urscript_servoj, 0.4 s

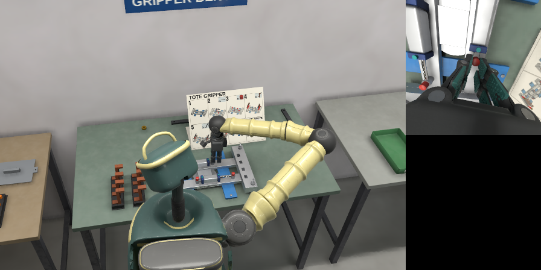R joints 118 54 64 123 102 79 -23, 612 -211 72, 1 0 -100, 100 -4 1, 15. Torso joints 539. Base. Camera -804 13 1568, 73 -8 -68, -9 -100 2
servoj([2.0571, 0.9351, 1.1144, 2.1448, 1.7740, 1.3747, -0.4011])
rq_move(221)
set_torso([0.539])
set_base([0.000, 0.000, 0.0000])

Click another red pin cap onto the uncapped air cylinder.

servoj([2.0582, 0.9341, 1.1137, 2.1442, 1.7736, 1.3773, -0.4008])
rq_move(189)
set_base([0.000, 0.000, -0.0004])
